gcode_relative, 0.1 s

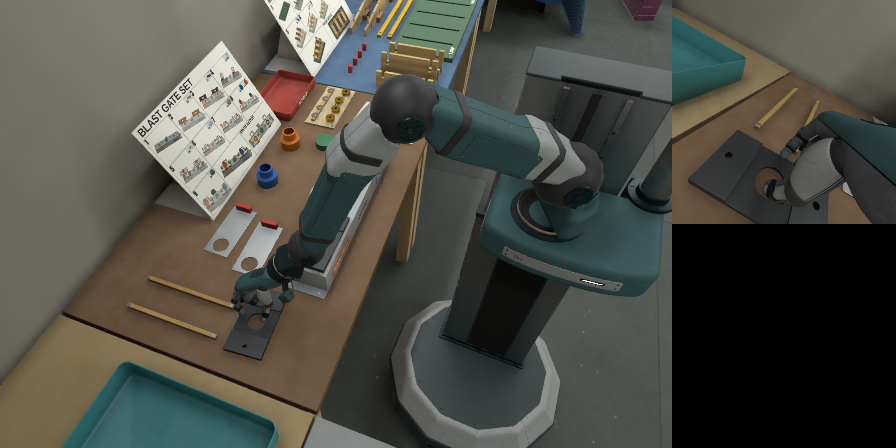R 385 -510 855, 31 3 -95, 13 -99 1, 18, tips 15 27 125, 15 78 126, 6 43 74. Base. Camera 758 -87 1801, -56 -30 -78, -42 90 -4

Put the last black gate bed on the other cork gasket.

G91 G1 X0.4 Y5.2 Z0.9 A-0.2 B-0.5 C0.0 S12.9
M100 (thumb) 0.1 2.0 0.0
M100 (index) -0.1 -1.6 0.0
